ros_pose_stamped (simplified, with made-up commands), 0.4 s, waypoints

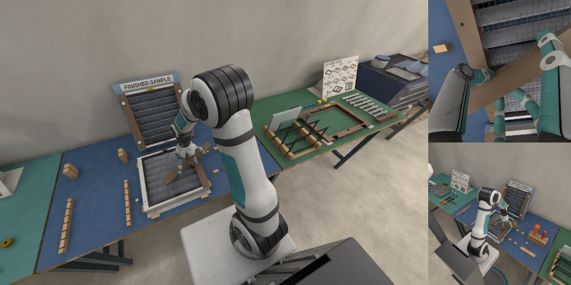R 514 89 115, 0 -1 -100, 91 42 0, 41, tips 0 -29 146, 89 -30 145, 17 23 146, -17 23 146, -89 -30 144. Base. Camera 13 157 845, 59 -26 -76, -40 -92 0
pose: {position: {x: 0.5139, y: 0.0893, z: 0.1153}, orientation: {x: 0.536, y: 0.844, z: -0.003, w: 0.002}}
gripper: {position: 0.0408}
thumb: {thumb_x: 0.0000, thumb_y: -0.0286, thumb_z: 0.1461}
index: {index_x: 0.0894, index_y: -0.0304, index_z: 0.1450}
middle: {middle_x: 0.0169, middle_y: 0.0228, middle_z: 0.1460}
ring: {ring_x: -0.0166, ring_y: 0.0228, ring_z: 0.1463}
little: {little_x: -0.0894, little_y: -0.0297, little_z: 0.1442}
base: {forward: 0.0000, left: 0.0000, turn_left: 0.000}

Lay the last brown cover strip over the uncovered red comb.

pose: {position: {x: 0.5139, y: 0.1479, z: 0.1160}, orientation: {x: 0.710, y: 0.705, z: 0.001, w: 0.001}}
gripper: {position: 0.0259}
thumb: {thumb_x: 0.0000, thumb_y: -0.0218, thumb_z: 0.1432}
index: {index_x: 0.0886, index_y: -0.0293, index_z: 0.1455}
middle: {middle_x: 0.0165, middle_y: 0.0178, middle_z: 0.1442}
ring: {ring_x: -0.0164, ring_y: 0.0168, ring_z: 0.1442}
little: {little_x: -0.0887, little_y: -0.0285, little_z: 0.1446}
base: {forward: 0.0001, left: 0.0002, turn_left: 0.000}
